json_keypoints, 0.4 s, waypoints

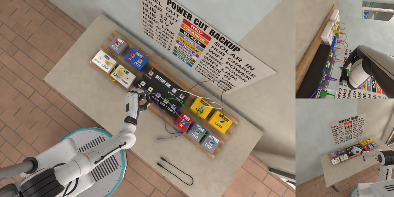R 693 166 163, 87 5 -49, 2 99 14, 0, tips 25 52 155, 26 78 157, 9 64 89, -15 61 80, -32 60 72. Base. Camera 592 -3 1277, 7 13 -99, 86 -51 0
{"arm": {"points": [588.5, 159.4, 221.0, 693.0, 155.7, 161.2, 693.4, 175.6, 164.0], "thumb": [24.7, 52.1, 154.7], "index": [26.1, 77.5, 157.0], "middle": [9.4, 63.7, 89.3], "ring": [-14.8, 60.7, 79.6], "little": [-31.6, 59.8, 72.2]}, "base": [0.0, 0.0, 0.000]}

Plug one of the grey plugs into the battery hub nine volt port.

{"arm": {"points": [613.9, 186.3, 192.4, 724.2, 181.2, 144.4, 723.6, 201.8, 145.2], "thumb": [25.6, 59.5, 151.0], "index": [27.1, 71.2, 153.5], "middle": [9.4, 63.7, 89.2], "ring": [-15.1, 60.9, 79.4], "little": [-30.7, 59.3, 72.6]}, "base": [-0.2, -0.1, 0.000]}
